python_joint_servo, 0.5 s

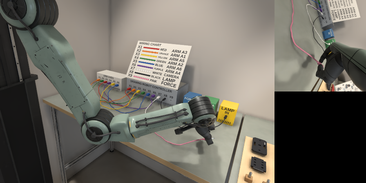R joints -10 21 91 41 -84 -95, 658 238 59, 49 15 -86, -19 98 6, 0, tips 21 42 129, 25 67 131, 8 54 75, -14 52 67. Torso joints 662. Base. Camera 514 -430 493, -24 90 -36, 96 27 4
arm.servo_j([-0.168, 0.375, 1.590, 0.716, -1.461, -1.652])
arm.gripper.move(0.000)
arm.move_thumb(0.021, 0.042, 0.129)
arm.move_index(0.025, 0.067, 0.131)
arm.move_middle(0.008, 0.054, 0.075)
arm.move_ring(-0.014, 0.052, 0.067)
torso.move(0.662)
base.move(0.000, 0.000, 0.000)

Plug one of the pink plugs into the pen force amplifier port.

arm.servo_j([-0.194, 0.534, 1.253, 0.869, -1.687, -2.107])
arm.move_thumb(0.026, 0.060, 0.118)
arm.move_index(0.028, 0.050, 0.120)
arm.move_middle(0.008, 0.053, 0.075)
arm.move_ring(-0.014, 0.052, 0.066)
